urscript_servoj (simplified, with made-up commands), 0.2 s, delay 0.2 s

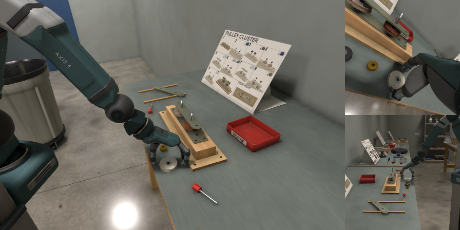R joints 76 17 131 -6 0, 188 -449 24, 0 0 -100, 24 -97 0, 73, tips 15 2 124, 21 91 126, 4 91 125. Torso joints 580. Base. Camera -323 -593 505, 84 20 -51, 19 -98 -7
servoj([1.3260, 0.3022, 2.2944, -0.1020, 0.0021])
rq_move(60)
set_thumb([0.015, 0.002, 0.124])
set_index([0.021, 0.091, 0.126])
set_middle([0.004, 0.091, 0.125])
set_torso([0.580])
set_base([0.000, 0.000, 0.0000])

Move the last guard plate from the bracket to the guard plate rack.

servoj([1.3111, 0.1848, 2.2582, 0.0503, 0.0001])
rq_move(88)
set_thumb([0.015, 0.008, 0.124])
set_index([0.021, 0.088, 0.126])
set_middle([0.004, 0.088, 0.125])
set_base([0.000, 0.000, 0.0002])
